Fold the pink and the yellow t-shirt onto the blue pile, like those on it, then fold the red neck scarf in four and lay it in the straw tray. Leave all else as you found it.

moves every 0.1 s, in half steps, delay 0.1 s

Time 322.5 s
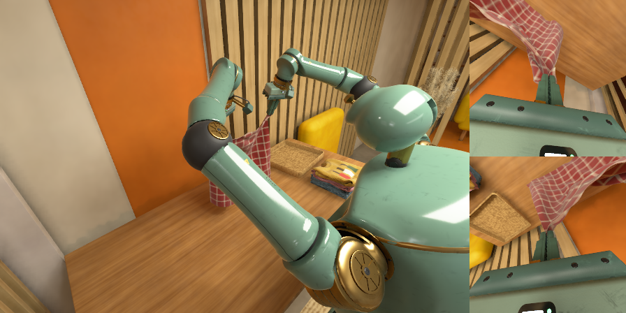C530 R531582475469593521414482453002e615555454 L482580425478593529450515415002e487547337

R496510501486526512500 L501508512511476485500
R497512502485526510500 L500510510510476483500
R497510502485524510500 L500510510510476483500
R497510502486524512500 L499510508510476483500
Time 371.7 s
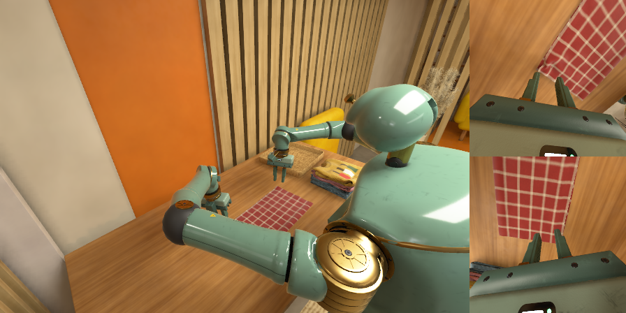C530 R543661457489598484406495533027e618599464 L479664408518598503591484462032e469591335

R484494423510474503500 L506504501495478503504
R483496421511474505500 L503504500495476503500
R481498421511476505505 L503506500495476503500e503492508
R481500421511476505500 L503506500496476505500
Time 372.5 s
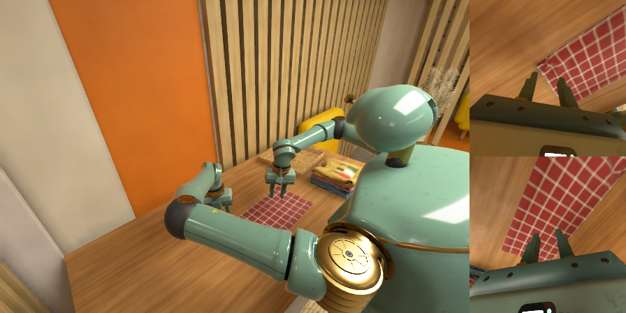C530 R534656423487599498401487491032e599594459 L479663409512599501599488501040e470588337

R470510438508472497500 L503508500496472505500
R467516435507472495500 L502508499498472504500
R464522435508472497500 L502510499497470502504
R463524433508470497500e435504453 L504514499497470502500
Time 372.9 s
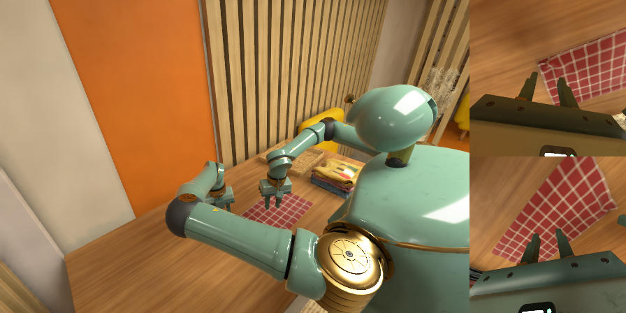C530 R527657410489599501405490472032e588593453 L478663409509600501597491521040e470588338

R463524431508470497504e436506447 L504514499498470504500
R462526429506470498500 L502514499496472505500
R457530430506470498497 L500516497495472503500
R456534431508472497500 L503516498497470502500
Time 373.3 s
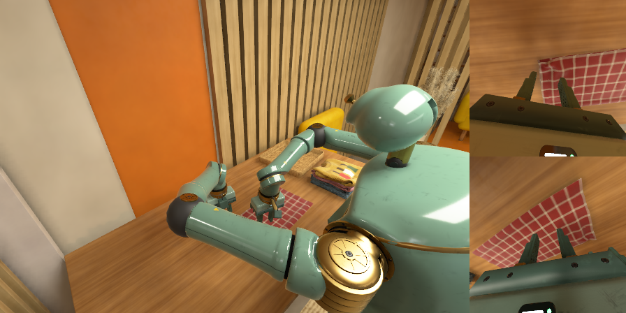C530 R519661395491600504414495450036e574593441 L478664408506600500590495543044e470589338

R452536429508472497500 L503516498498470504504
R452540429508472497500 L503516498498472504500
R455540434506472498500 L503518500497474502500
R471528459502482499500 L503514500498482501500
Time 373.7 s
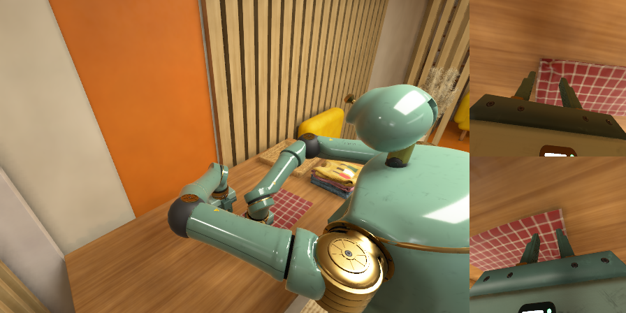C530 R508667380493599509426501432033e561595424 L478666408504600499578498562048e470590339

R491516487500494500504
R500510500
R501508502500500503497
hold
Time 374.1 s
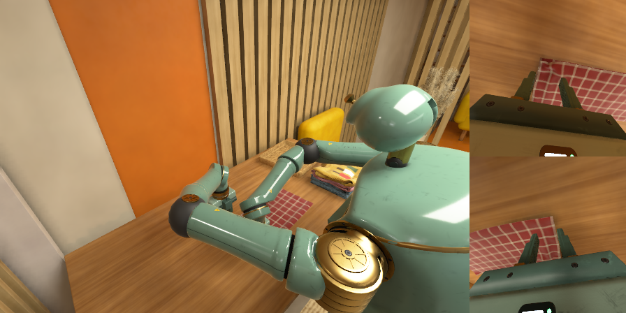C530 R505669377493599509430502428036e558596417 L479667408504600498575498566048e471590339

hold
hold
R500532500 L503534498501500502496
R500554500502498499500e501534494 L507558495501498502492
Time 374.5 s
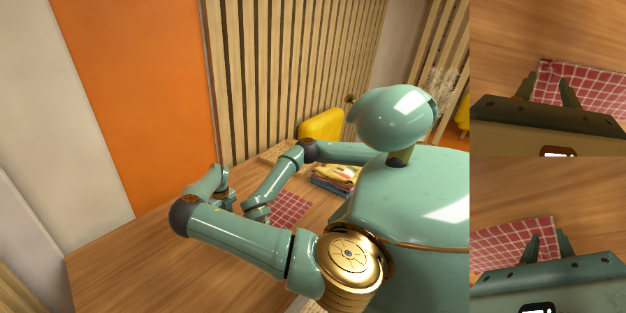C530 R505669377492599509430501428034e558596418 L478667408504600499575498566048e471590339

R500556500 L507562495501498502500
R500548500500498500500 L507552495501498502500
R502540499 L505540497
R502536499 L502534496
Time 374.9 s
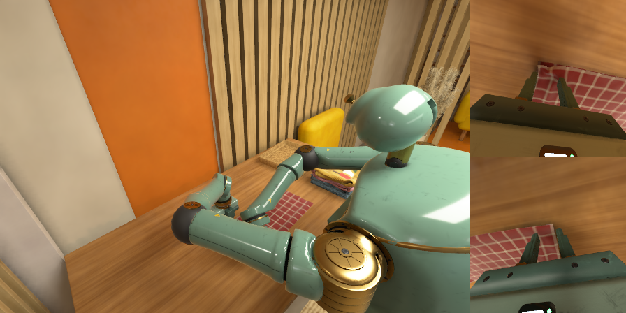C530 R505680377493599509431502427034e558604416 L480679407503600499574499567040e471597340

R498528501 L502528499
R501524502 L503524498
R501516502
hold
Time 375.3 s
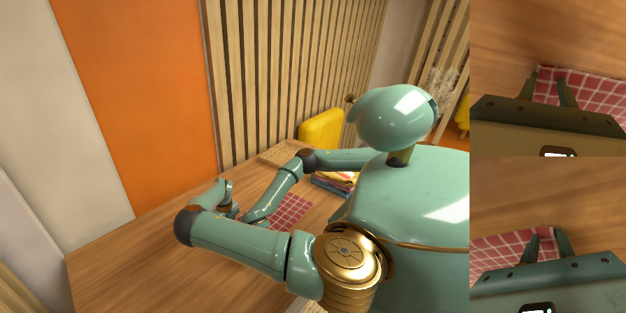C530 R505682377492599509431501427034e558605415 L480681406502600499574499567040e471599340

hold
R504516502502500499495 L503514500500500500493
R505516504502500499490 L504514502500500500490
R506516505 L504514502500500500493
R507516507500500497493 L505512504500500500490
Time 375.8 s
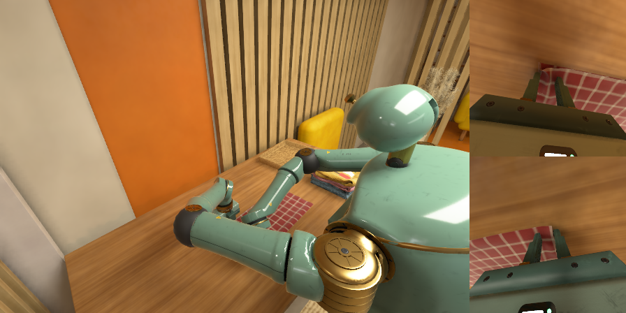C530 R505683377492599509431501427025e559605416 L480681407502600500574498567031e471599340

R509514506 L505512504
R506514505502500499496 L505512504499500498496
R505514507 L505512504
R503516505500500500496 L505514504500500500493
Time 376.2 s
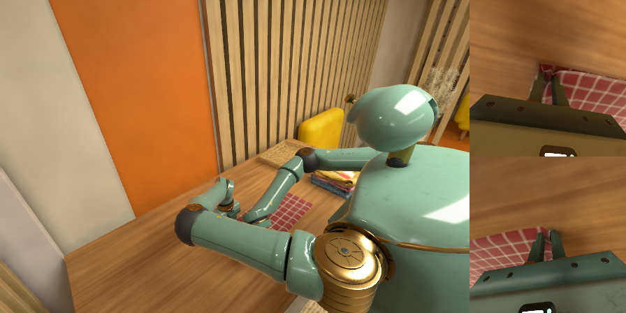C530 R506683378493599509431502427014e559605417 L481681408502600500574498567017e472599341

R505516504 L507514503
R505516504500500500497 L507512503500500500497
R503516505 L505514504
R503516505500500500495 L505514504500500500495
